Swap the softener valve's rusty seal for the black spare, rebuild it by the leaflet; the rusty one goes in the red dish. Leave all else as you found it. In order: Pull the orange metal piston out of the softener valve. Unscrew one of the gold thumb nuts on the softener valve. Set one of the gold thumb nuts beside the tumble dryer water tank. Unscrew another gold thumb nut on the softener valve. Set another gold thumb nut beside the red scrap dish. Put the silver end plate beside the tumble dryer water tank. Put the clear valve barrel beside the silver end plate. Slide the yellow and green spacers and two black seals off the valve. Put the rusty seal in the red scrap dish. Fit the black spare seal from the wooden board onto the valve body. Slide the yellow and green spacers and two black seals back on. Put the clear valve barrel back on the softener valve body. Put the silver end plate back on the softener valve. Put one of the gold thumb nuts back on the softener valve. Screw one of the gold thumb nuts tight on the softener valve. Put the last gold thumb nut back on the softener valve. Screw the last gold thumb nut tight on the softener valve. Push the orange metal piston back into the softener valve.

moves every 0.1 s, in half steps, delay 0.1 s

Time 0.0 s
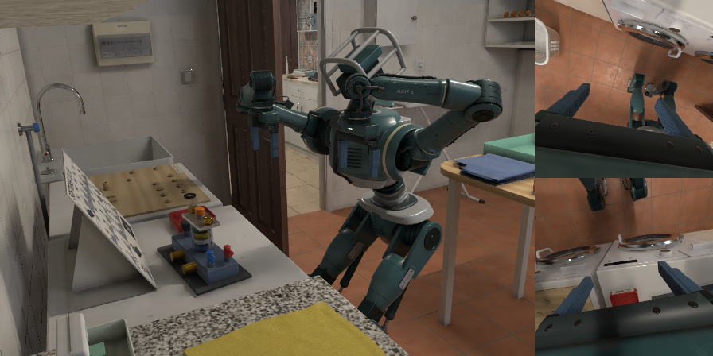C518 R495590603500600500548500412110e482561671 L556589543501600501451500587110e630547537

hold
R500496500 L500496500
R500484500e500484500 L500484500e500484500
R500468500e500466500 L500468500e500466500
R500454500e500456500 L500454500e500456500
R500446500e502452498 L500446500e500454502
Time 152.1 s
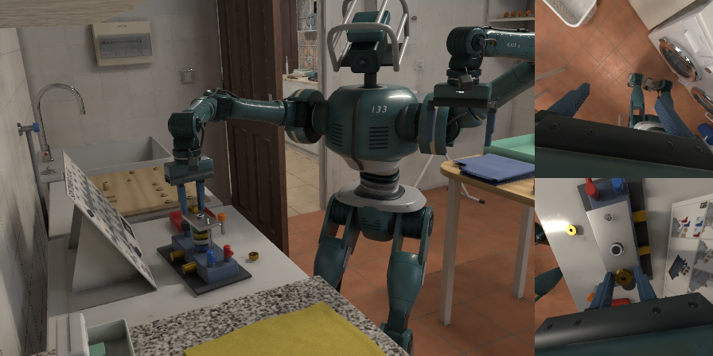C518 R450606525500600500421500439034e460551599 L605564509500600501415500552110e673522540

R500500500500386500500
R500500500500384500500
R500502500500384500500e500500502
R500502500500386500500
R502500498500386500500
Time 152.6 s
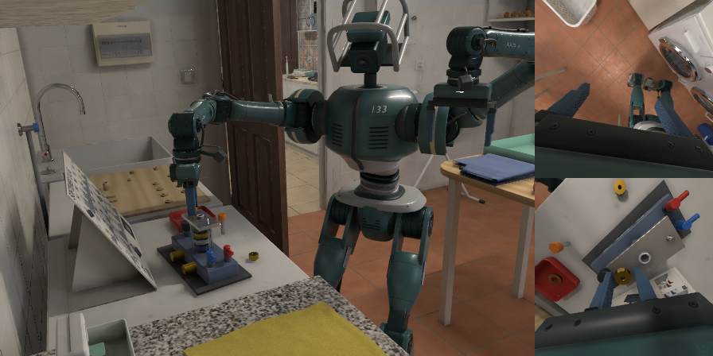C518 R450606525500600500516500401034e460553599 L605564509500600501415500552110e673522540

R502500500500386500500
R500500500500392500500
R500500500500432500500
R500500500502476500500
hold
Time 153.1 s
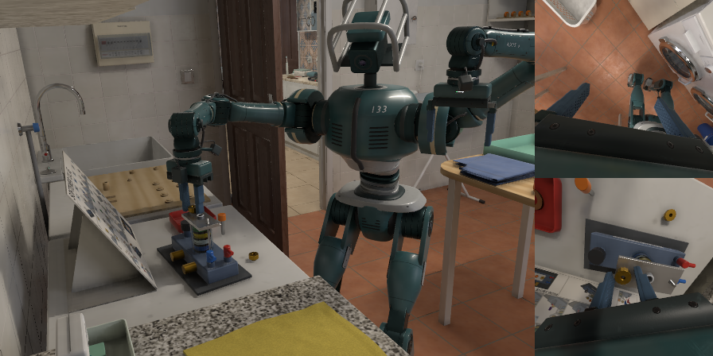C518 R450606525500600499584500446034e459555599 L605564509500600501415500552110e673522540

hold
R500500500500502500482
hold
hold
hold
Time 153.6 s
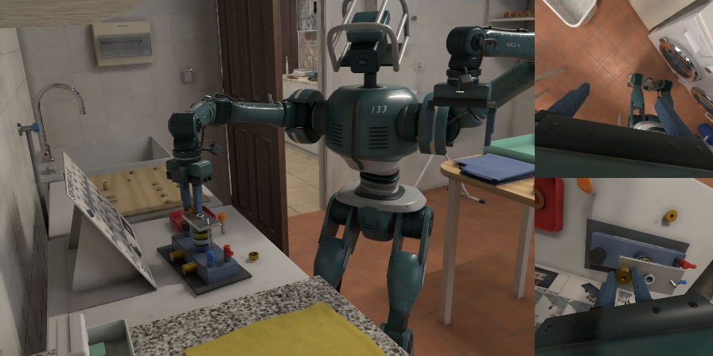C518 R449606525500600500584500446025e459555599 L605564509500600501415500552110e673522540

R502500498498506500500
R502500498498546500500
R502500498500592500500
R502500498500612498500
R502500498498616500500e502488500
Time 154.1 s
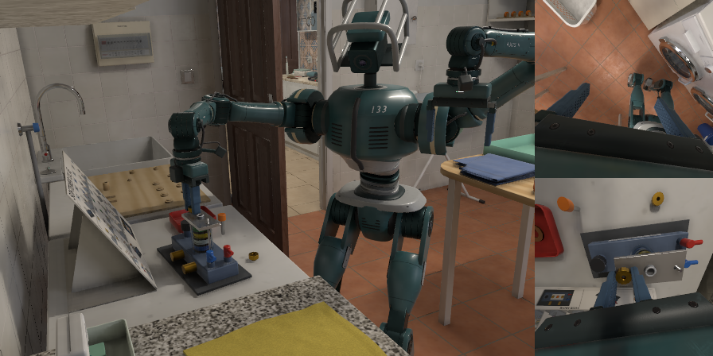C518 R450606526500600500552500415025e459554599 L605564509500600501415500552110e673522540

R502500498498616500500
R503500497498616500500
R503500497498616500500
R503500497498616500500
R503500497498616500500
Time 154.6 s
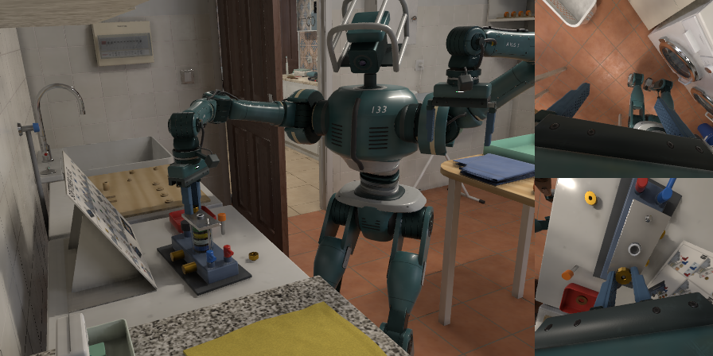C518 R450606525500600500449500414025e460552599 L605564509500600501415500552110e673522540

R501500496498616500500
R501500496498616500500e502488498
R501500496498616500500
R499500494500616500500
R499500494500616500500
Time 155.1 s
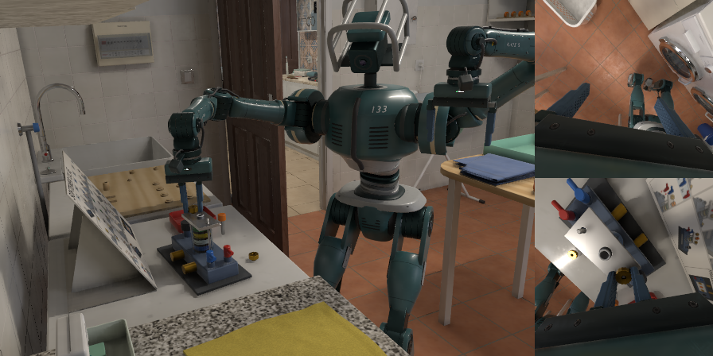C518 R450606525500600501400500504025e460550599 L605564509500600501415500552110e673522540

R499500494498616502500
R499500496498616502500
R497500495500616502500e506486501
R497500495500616502500
R497502495500616502500
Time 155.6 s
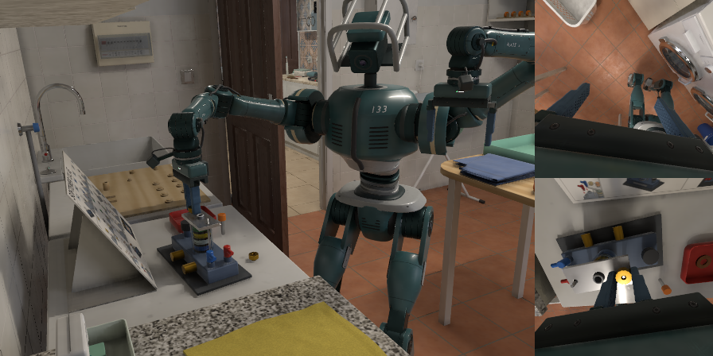C518 R450606524501600501456500590025e461548599 L606564509500600501415500552110e673522540

R497502495500616502500
R497502497500616502500
R497502497500616500500
R498502498500618500500e509482496
R498502498500610500500
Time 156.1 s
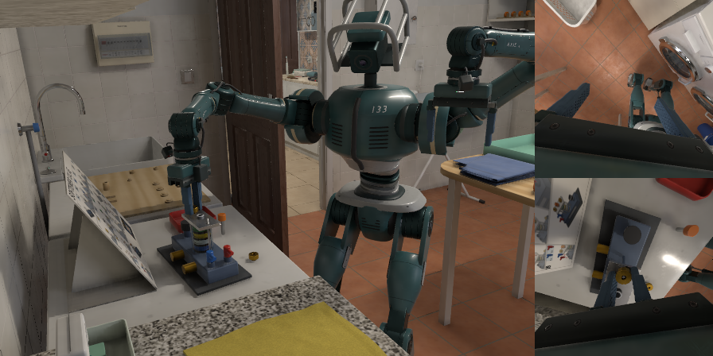C518 R449606525501600500558500581025e462546599 L606564509500600501415500552110e673522540

R498502498500568500500
R498502498500524500500
hold
hold
R498500500500500500514
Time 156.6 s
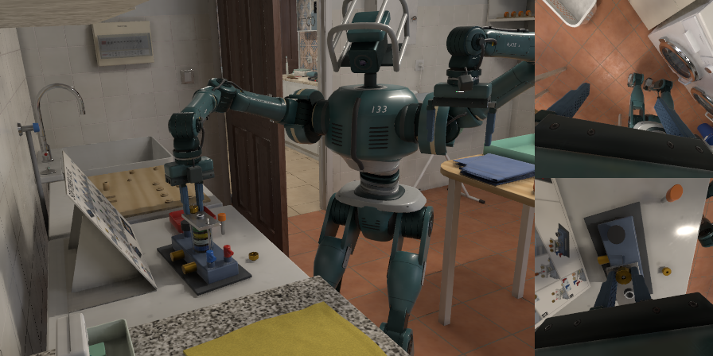C518 R449606525501600500586500551025e463544598 L605564509500600501415500552110e673522540

hold
hold
hold
R500496500
R500472500500494500500
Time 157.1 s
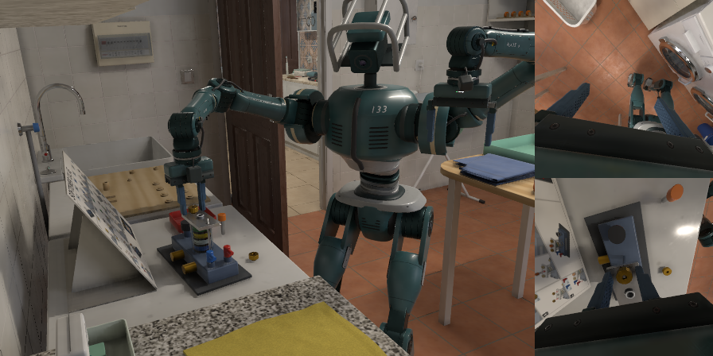C518 R449606525501600500586500551039e463544598 L605564509500600501415500552110e673522540

R506448499500482500500
R525448497500454500504
R544466493500424500500
R555494493500402500500
R559514494500392500497
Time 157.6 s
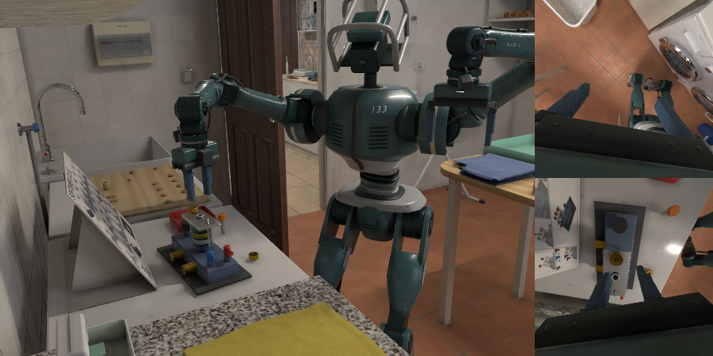C518 R456596523501600500557500582043e464540599 L605564509500600501415500552110e673522540

R557528494500390500500
R553532493500390500500
R550536494500388500500
R548540496500388500500
R546542496500390500500e500518490
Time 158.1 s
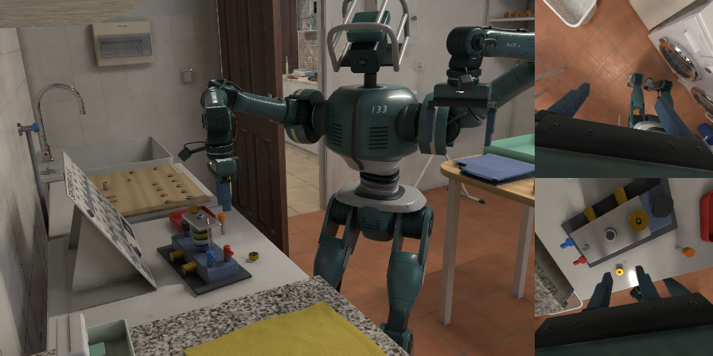C518 R471604521500600500457500590040e464544597 L605564509500600501415500552110e673522540

R544544495500390500500e503516488
R540548494500388500500
R538550494500388500500
R531558497500390500500
R528562496498394498500
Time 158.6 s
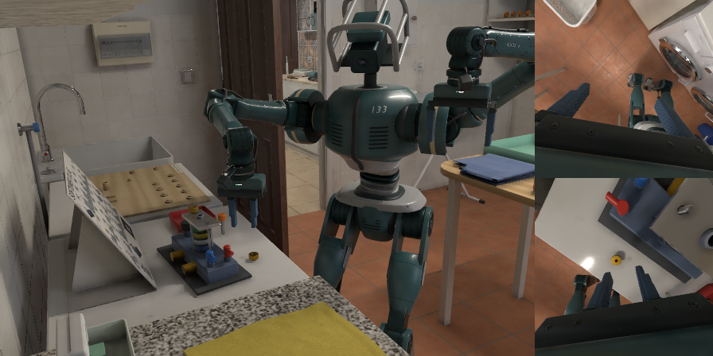C518 R483617520499600500400499508040e464551593 L605564509500600501415500552110e673522540

R519560496500408498500
R511550498500430500500
R506528499500462500500
R502510500
hold
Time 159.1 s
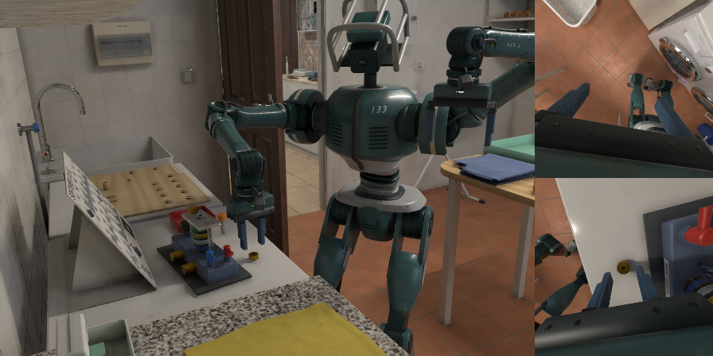C518 R487629520500600500415500448040e464559591 L605564509500600501415500552110e673522540

R500500500500500500500
hold
R500502500
R500520502
R502540502
R502542502
R502532502500500500476
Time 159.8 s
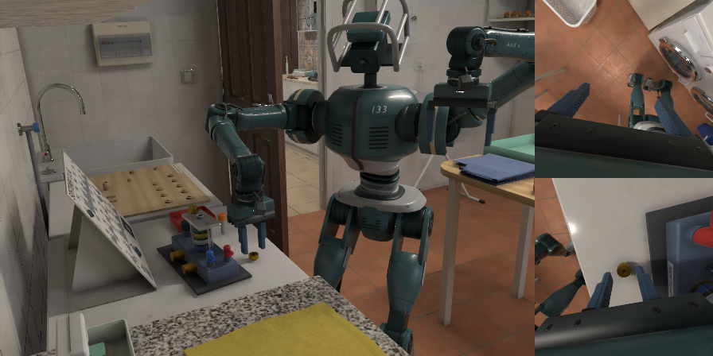C518 R487634521500600500415500448040e464561590 L605564509500600501415500552110e673522540

R500516500
R500506500
hold
hold
hold
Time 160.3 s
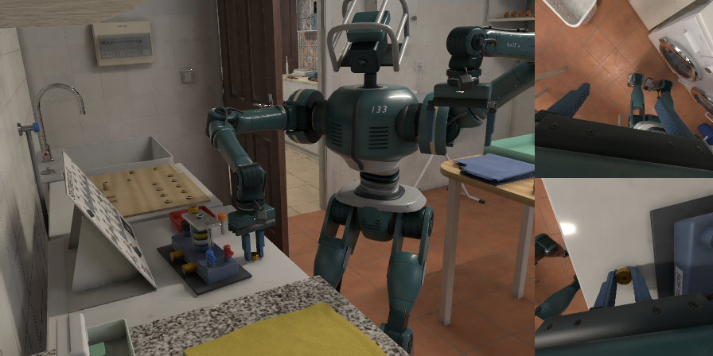C518 R487638521500600500415500448025e464564590 L605564509500600501415500552110e673522540

R500496500
R500478500500494500500e499484504
R498454498498482500500e499472506
R498430500500458500500
R496412499500434500500
R493400496500416500500
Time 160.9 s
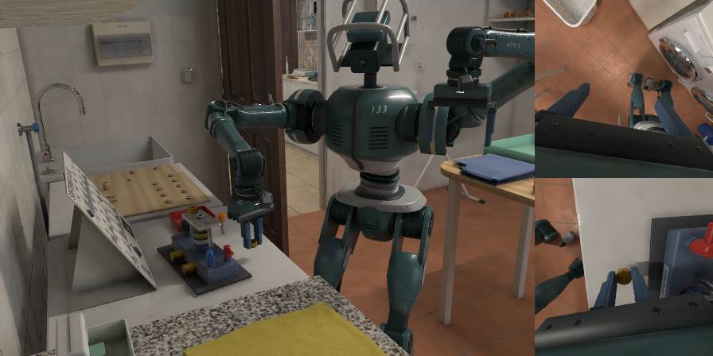C518 R487626521500600500429500430025e464559591 L605564509500600501415500552110e673522540

R488398491500406500500
R480400488502402500500
R473406482502400500500
R460416475500400500500
R446432468500400500500
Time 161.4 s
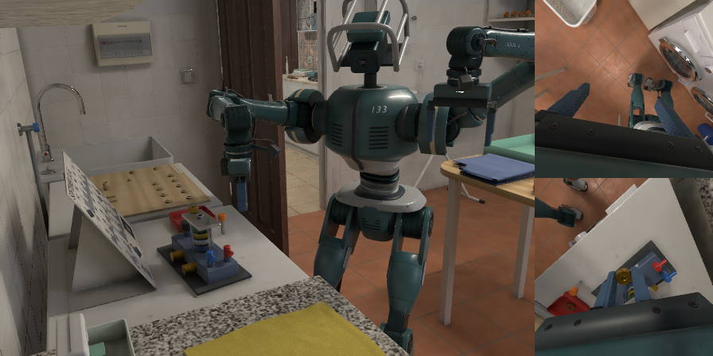C518 R481600518500600500510500401025e466550591 L605564509500600501415500552110e673522540

R431464461500406502500
R423494457500414502500
R434518463500432502500
R453530473500450502500
R472526486500472502500
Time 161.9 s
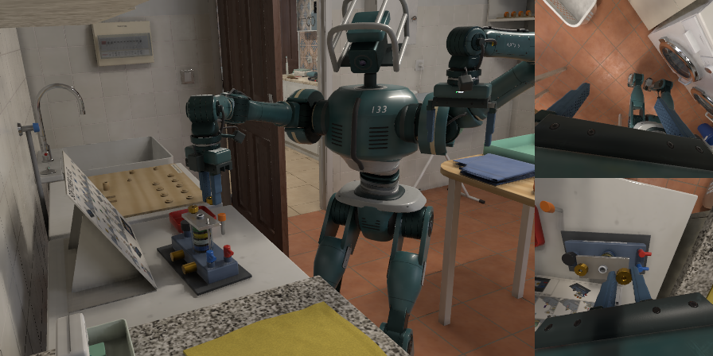C518 R463595508501600500576500435025e474551582 L605564509500600501415500552110e673522540

hold
hold
hold
R500514500
R500528500
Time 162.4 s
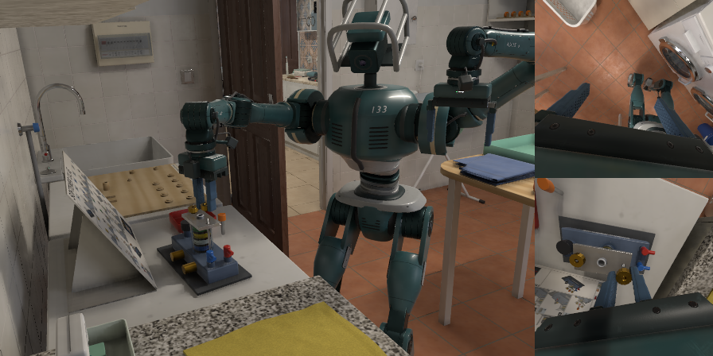C518 R461598507500600500581500441025e476553579 L605564509500600501415500552110e673522540

R498532502
R498524502
R500522500
R500520498
R500512498
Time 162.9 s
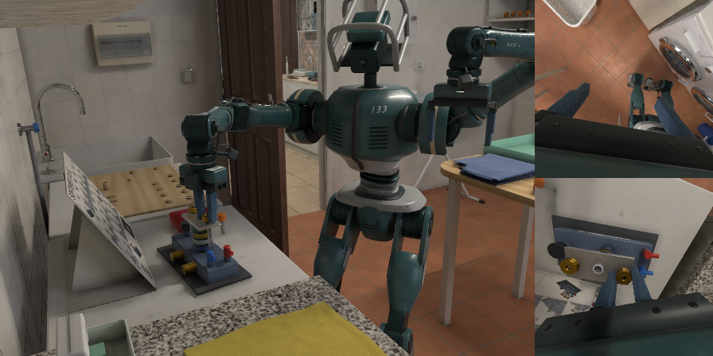C518 R461605507500600500581500441025e474556580 L605564509500600501415500552110e673522540

R500508498
hold
hold
R500508498498548500500
R500508498498598500500
R501508496500618500500
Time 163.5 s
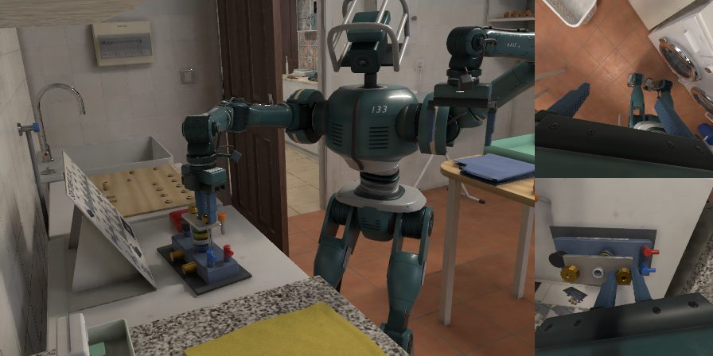C518 R461605507500600499564500423025e474556580 L606564509500600501415500552110e673522540

R499508496500620498500e507494497
R499508496498620498500
R498508498500622500500
R498508498500622500500
R498508498500620500500
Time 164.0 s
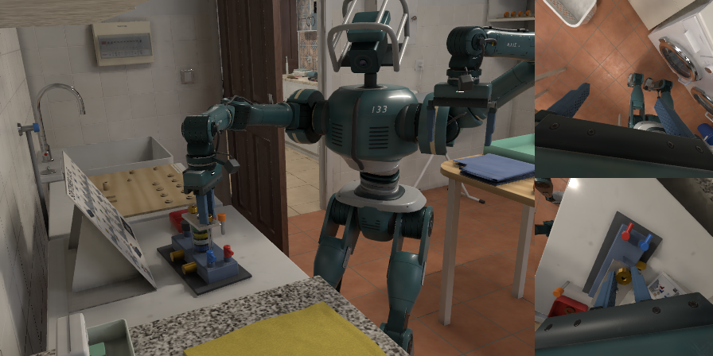C518 R462605507500600500459500409025e474555580 L606564509500600501415500552110e673522540

R498508498500620500500
R500508498500622500500
R500508498500622500500
R500508498500620500500
R500508498500620500500
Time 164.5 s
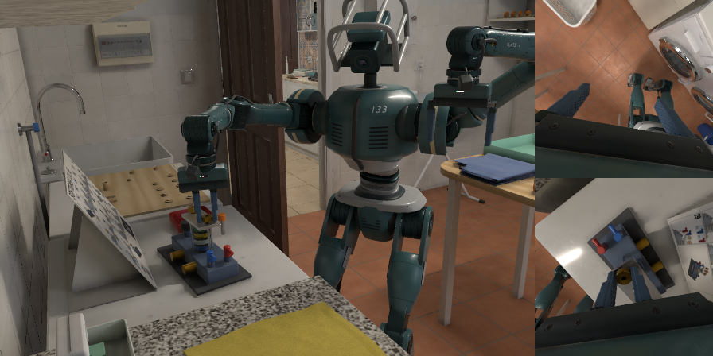C518 R462605506500600500400500497025e474554580 L605564509500600501415500552110e673522540

R500508498500620500500
R500508498500620500500
R500508498500620500500
R500508498500622500500
R500508498500622500500e502492498
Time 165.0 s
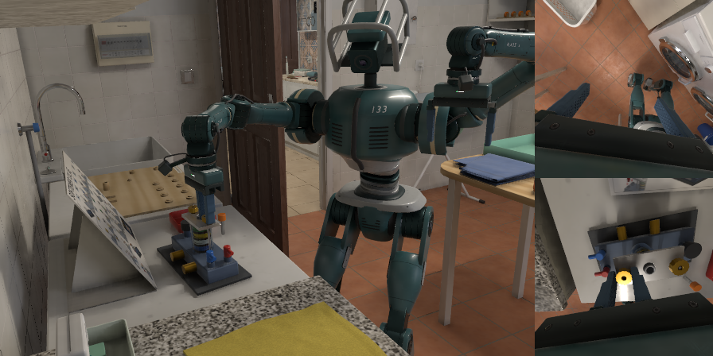C518 R461605506500600500454500589025e474554580 L606564509500600501415500552110e673522540

R500508498500620500500
R500508498500620500500
R498508498500620500500
R498508498500620500500
R498508498500622500500
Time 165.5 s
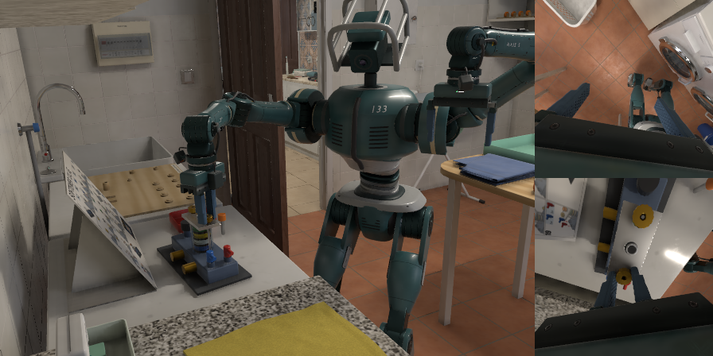C518 R460605506500600500560500580025e475552580 L606564509500600501415500552110e673522540

R500506498500614500500
R500506498500570500500
R500506498500526500500
hold
hold
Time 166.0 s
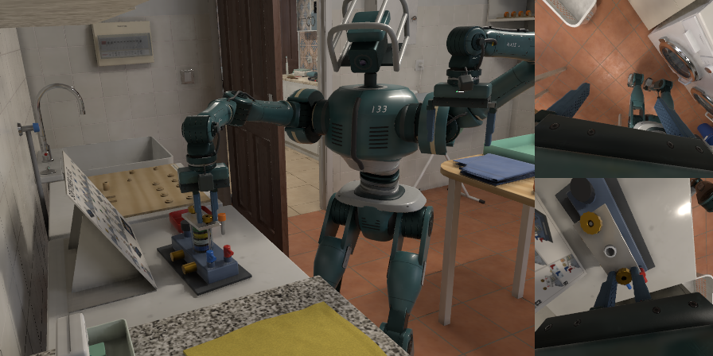C518 R460605507500600500596500527025e475551580 L605564509500600501415500552110e673522540

R498508498500500500514
R498508498500500500509
hold
hold
R502498500500492500500
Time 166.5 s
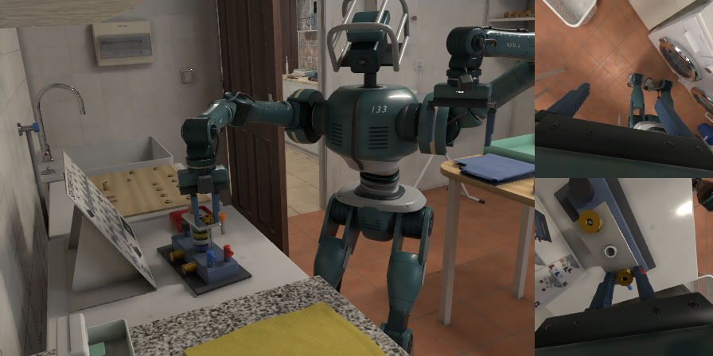C518 R460606507500600500596500527034e475552580 L605564509500600501415500552110e673522540

R502498500500450500500
R500498500500406500500
R500500500500386500500
R500500500500382500500
R500500500500380500500
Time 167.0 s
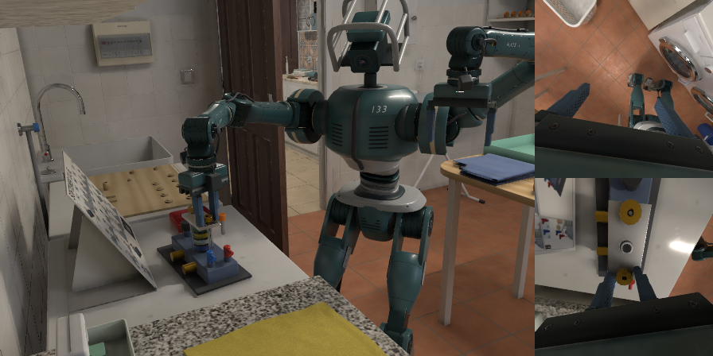C518 R460606506500600500557500582034e475552580 L605564509500600501415500552110e673522540

R500500500500380500500
R500500500500380500500
R500500500500380500500
R500500500500382500500
R500500500500382500500
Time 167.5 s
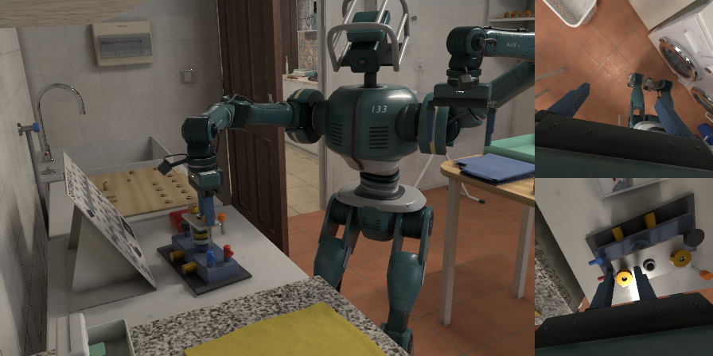C518 R461606506500600500450500587034e474554580 L605564509500600501415500552110e673522540

R500500500500380500500
R500500498500380500500
R498500498500380500500
R500500500500380500500e500498500
R500500500500382500500
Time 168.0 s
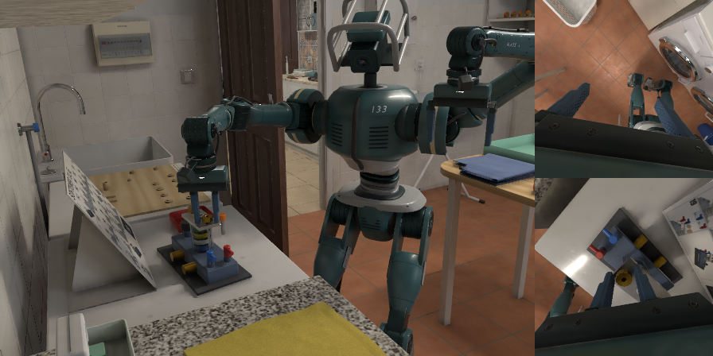C518 R462606506500600500400500492034e474555580 L605564509500600501415500552110e673522540

R500498500500382500500
R500498500500380500500
R500500500500380500500
R502500500500380500500
R502498500500380500500
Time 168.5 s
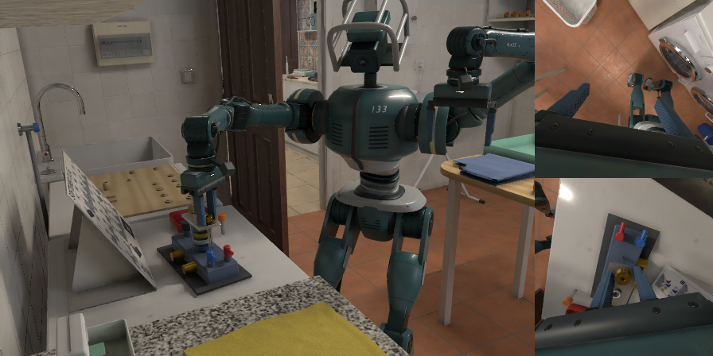C518 R462605507500600500463500407034e474555580 L605564509500600501415500552110e673522540

R500498500500380500500
R500500500500382500500
R500500500500382500500
R500500500500388500500
R500500500500430500500
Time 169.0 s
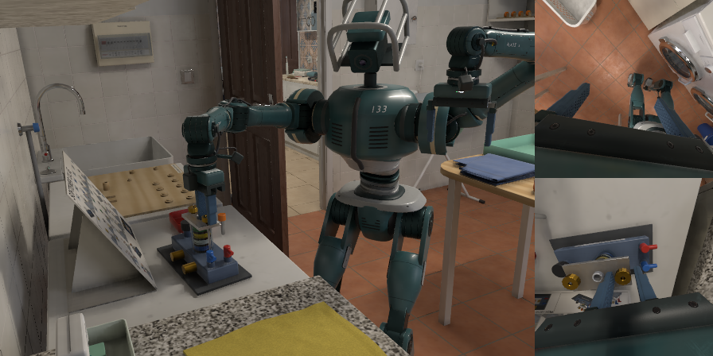C518 R461605507500600499567499426034e474556580 L605564509500600501415500552110e673522540

R500500500500476500500
hold
R500500500500500500500
hold
R500500500500500500482
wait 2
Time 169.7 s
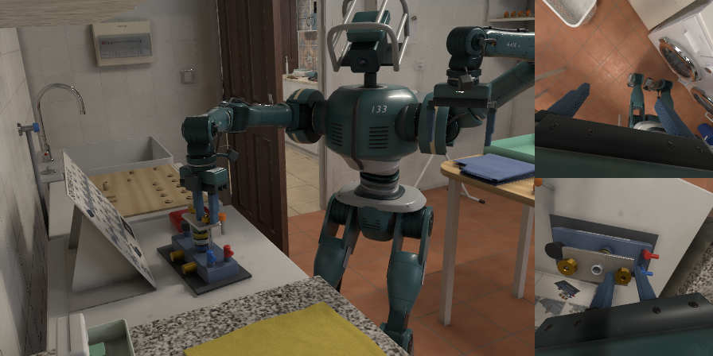C518 R461605507500600499581499442029e474557580 L605564509500600501415500552110e673522540

hold
R500500498500508500500
R500500498500550500500
R500500500500594500500
R500500498500616500500
